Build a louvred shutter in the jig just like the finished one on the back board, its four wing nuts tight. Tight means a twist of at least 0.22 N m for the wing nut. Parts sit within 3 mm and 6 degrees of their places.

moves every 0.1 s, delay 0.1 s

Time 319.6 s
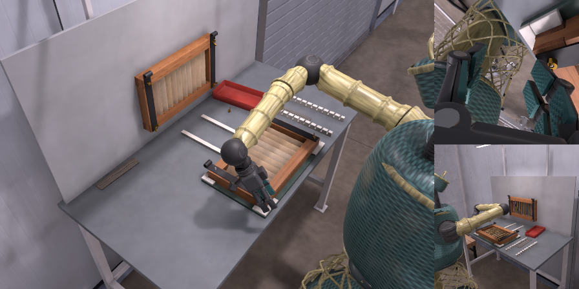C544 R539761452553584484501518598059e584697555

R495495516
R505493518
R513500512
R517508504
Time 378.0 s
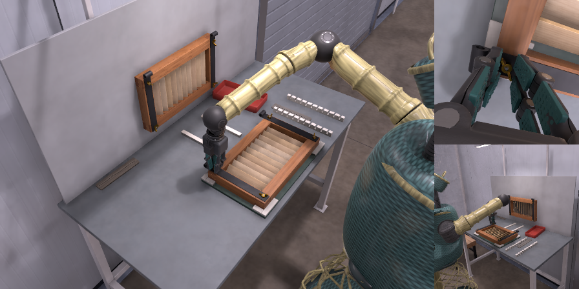C544 R495766496500600501567501426027e593671556

R500505500500548500500e497485490
R500505500500531499500
R502504497499511499500
hold
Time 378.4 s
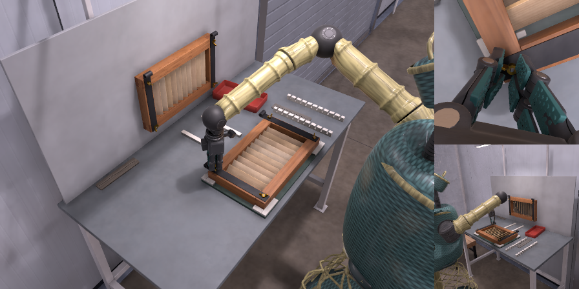C544 R495767497500600501520501402008e593666553

hold
R500502500499494500500
R500501500500488500500
R500501500500486500500
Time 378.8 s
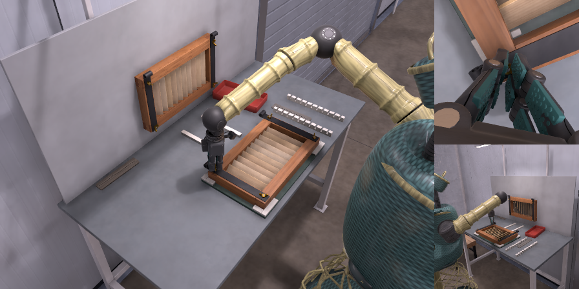C544 R495767496500600500525500403009e593667553

R500501500500486500500
R500501500500491500500e500506503
R500501500500496500500
hold
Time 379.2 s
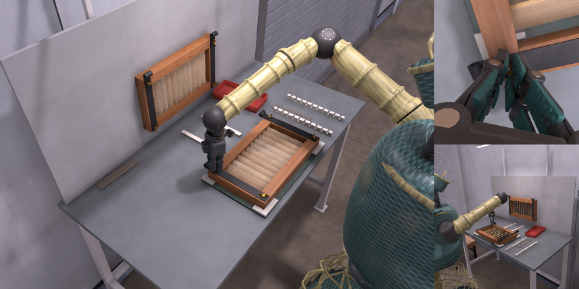C544 R495767496501600500539500408009e593668554

hold
R500496500
R500492500500494500500
R500491500500476500500e503505505
R500492500500456500500e502514509
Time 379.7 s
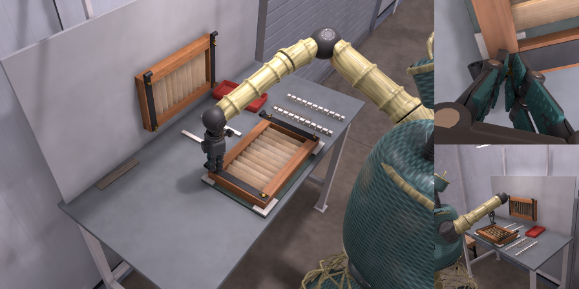C544 R495766496501600500545500410009e593669555

R500494500500447500500e502515509
R500495500500444501500e502515509
R500496499500444501500e502514508
R500496500500445500500e501515507
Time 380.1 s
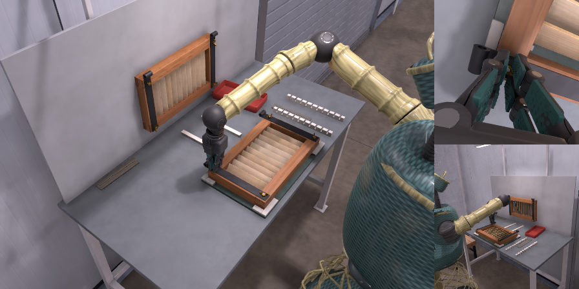C544 R495765496500600500593500463009e594676558

R500496500500444500500e501516507
R500496500500444500500e501516507
R500496500500445500500e501514506
R500496500500446499500e500512504
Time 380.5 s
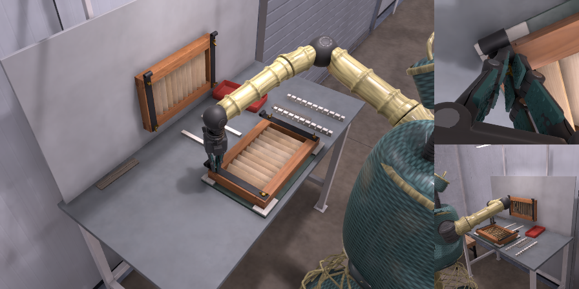C544 R495765496499600500592501540009e594683561

R500496500500445499500e500512504
R500496500500446500500e501511504
R500496500500447500500e500511503
R500496500500447500500e500511503
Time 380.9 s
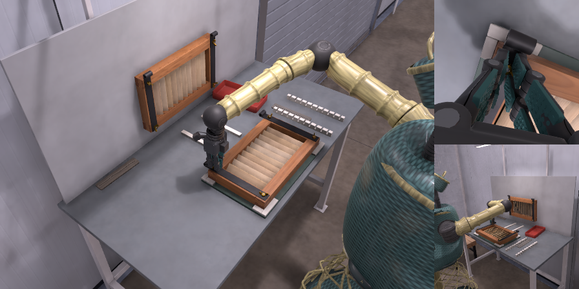C544 R495765496499600500534501594009e595688563

R500498500500448500500e499510502
R500502500500451500500
R500505500500470499500e499508501
R501506500500490500500
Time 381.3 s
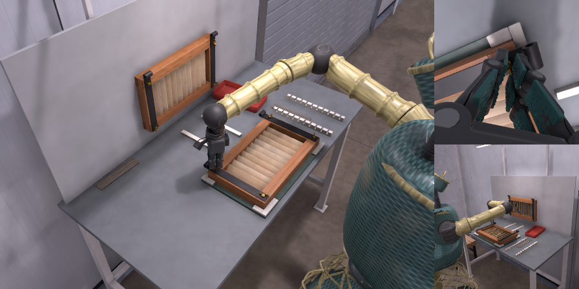C544 R495764496500600499463501593010e594692564

R501509499
R501511499500504500500
R500512499500521499500e499502499
R500512499500540499500e498500498
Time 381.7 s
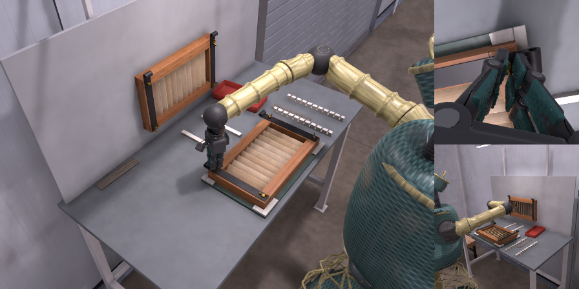C544 R495764496499600500465500594010e594691564

R501512499499548499500e499496498
R501512499499549499500e499495498
R501512500500550499500e499496498
R500511500500551499500e498496497
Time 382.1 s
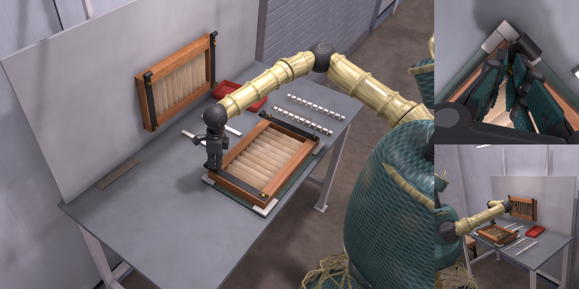C544 R495764496499600500534500594010e594687563

R500511499499550500500e499494497
R500502499500550500500e500489497
R500501500500550500500
R500501500500549500500e499487495
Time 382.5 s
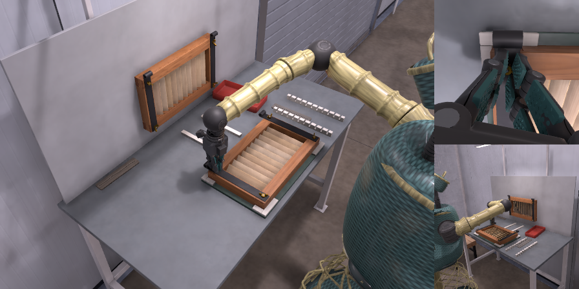C544 R495767496500600500589500545009e594683561

R500501500500549500500e499489495
R500501500500549500500e499487494
R500501500501551500500e498486493
R500501500500551500500
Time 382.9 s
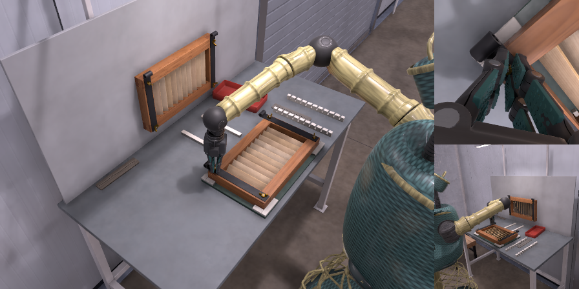C544 R495767496500600500596500473008e594678559

R500501500500551500500e498485492
R500500500500551499500
R500500500500551500500e498484491
R500500500500548500500
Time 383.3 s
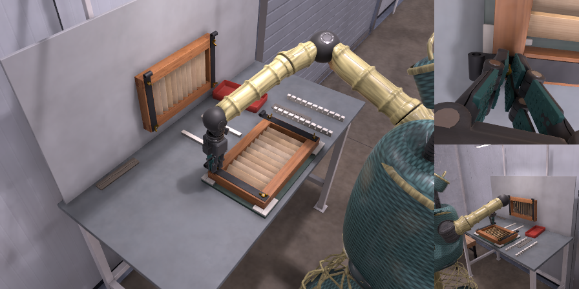C544 R495767496500600500553500415008e593671556

R500500500500532500500
Re499497497
hold
R500500500500505500500
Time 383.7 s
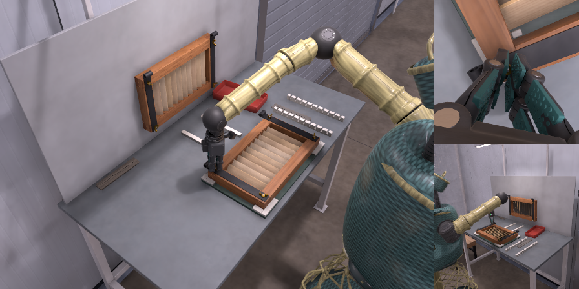C544 R495767496500600500523500403008e593669554

hold
R500500500500499500500
R500500500500493500500
R500500500500490500500e500505503
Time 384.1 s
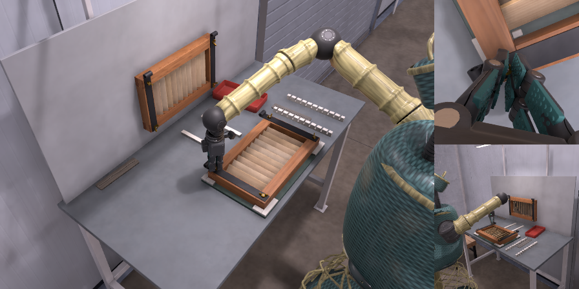C544 R495767496500600500529500404009e593669554

R500500500500490500500
R500500500500495500500
hold
hold
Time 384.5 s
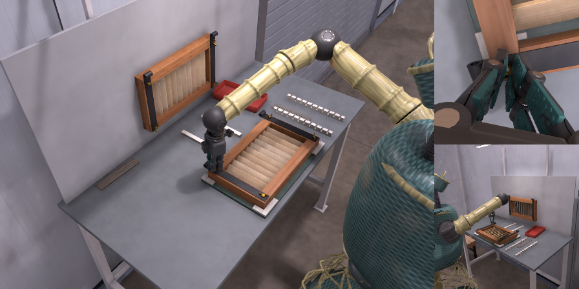C544 R495767496500600501542501409010e593670555

R500495499
R500491499500498499500
R500490499500479500500e502505504
R500492500500460500500e503512509
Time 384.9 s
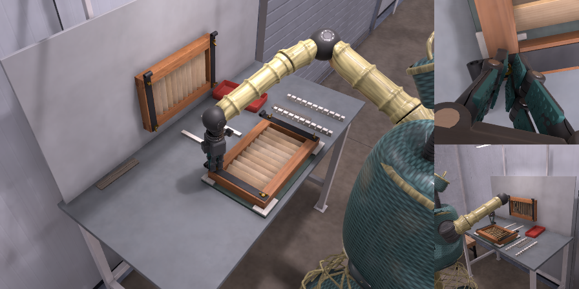C544 R495765496500600501554501416010e594671556

R500497501500452500500e502515509
R499502500499450500500
R500501500500449500500e501516507
R501500500500449500500e501518508
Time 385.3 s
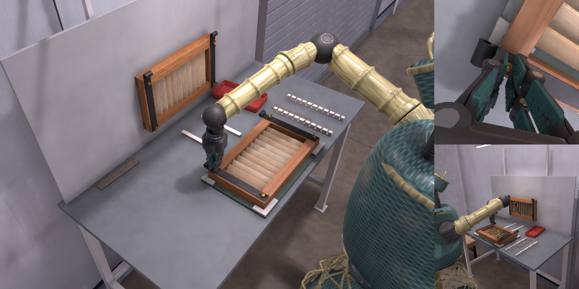C544 R495764496500600500597500477010e594677559

R501500500500449500500
R500501500500450500500e500514505
R500500499500449500500
R500500499500449500500e500513504
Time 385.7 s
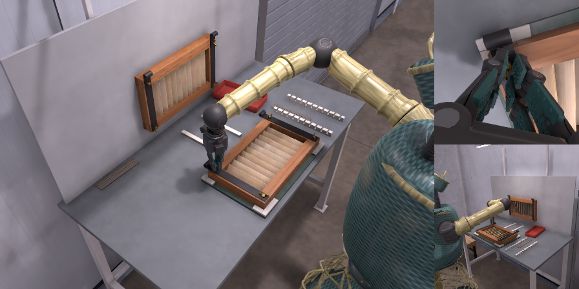C544 R495764496500600500585500552010e595683562

R500500500500449500500e500514504
R500500500500449500500e501511504
R500500500500450500500e500511503
R500500499500449500500e500511503
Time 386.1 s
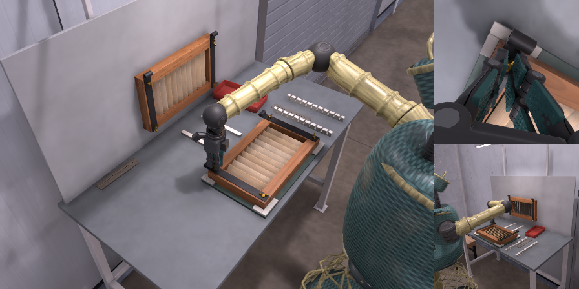C544 R495764496500600499523501597010e595689563

R500500500500449500500e501509503
R500500500500453500500e500509502
R500503500500472500500
R500506500500491500500
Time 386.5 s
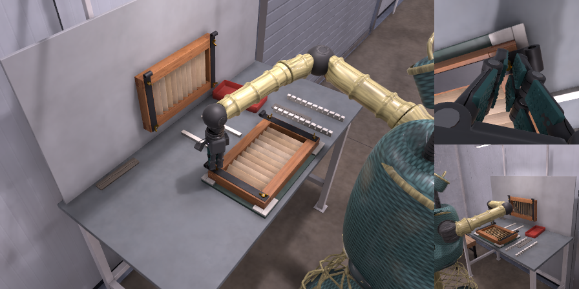C544 R495764496500600499461501592010e594693564

R500509500
R500511500500503500500
R500511500500521500500e499503500
R500509500500540499500e499499499
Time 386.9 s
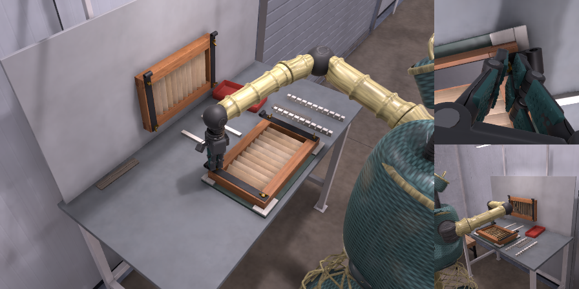C544 R495765496499600499471501596009e595693564

R500508500500549499500e499495498
R499509500500552499500e500494498
R500511500500551499500e500494498
R500511501500551500500e499495498
